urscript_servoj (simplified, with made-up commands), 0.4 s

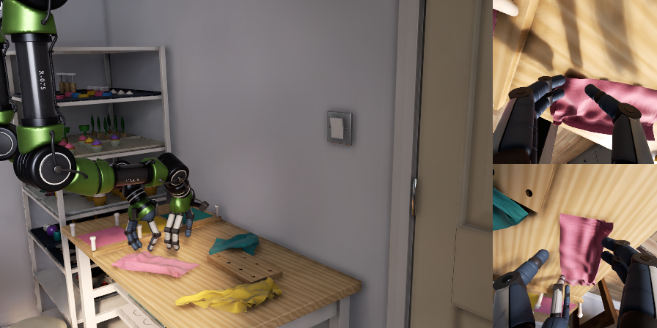R joints -10 -8 93 25 -50 148, 445 -108 873, -4 8 -100, -83 -55 -1, 79, tips 0 -49 146, 12 47 147, -12 48 147. L joints -21 -8 82 -147 47 -57, 401 54 814, -1 1 -100, 50 -87 -1, 29, tips 0 24 145, 12 -23 147, -12 -23 147. Torso joints 802. Base. Camera -204 -1303 1383, 59 78 -21, 80 -60 -3
right: servoj([-0.1722, -0.1460, 1.6155, 0.4432, -0.8746, 2.5765])
right: rq_move(95)
right: set_thumb([0.000, -0.049, 0.146])
right: set_index([0.012, 0.047, 0.147])
right: set_middle([-0.012, 0.048, 0.147])
left: servoj([-0.3613, -0.1364, 1.4350, -2.5613, 0.8269, -0.9871])
left: rq_move(195)
left: set_thumb([0.000, 0.024, 0.145])
left: set_index([0.012, -0.023, 0.147])
left: set_middle([-0.012, -0.023, 0.147])
set_torso([0.802])
set_base([0.000, 0.000, 0.0000])

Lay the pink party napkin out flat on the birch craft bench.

right: set_index([0.012, 0.048, 0.147])
left: servoj([-0.3599, -0.1237, 1.3836, -2.5405, 0.7948, -1.0184])
left: rq_move(194)
set_base([0.000, 0.000, 0.0002])
